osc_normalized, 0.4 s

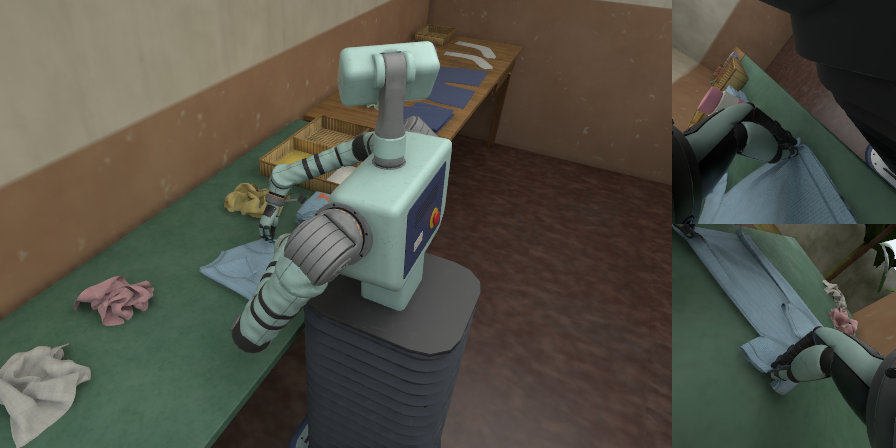R 468 -182 23, 0 0 -100, 6 100 0, 0, tips 13 33 106, 18 43 106, 3 40 106. L 244 -100 20, 0 -2 -100, 7 100 -2, 0, tips 12 -33 105, 18 -42 106, 2 -40 105. Base. Camera -294 816 1016, 37 -71 -60, -88 -47 2

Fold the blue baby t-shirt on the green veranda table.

[-0.005, 0.019, 0.089, 0.000, 0.000, 0.000, 1.00, 0.000, 0.000, 0.000, 0.000, 0.000, 0.000, 0.000, 0.000, 0.000, 0.000, 0.011, 0.047, -0.033, 0.001, -0.002, 1.00, 0.000, 0.000, 0.000, 0.000, 0.000, 0.000, 0.000, 0.000, 0.000, 0.000, 0.000, 0.000]
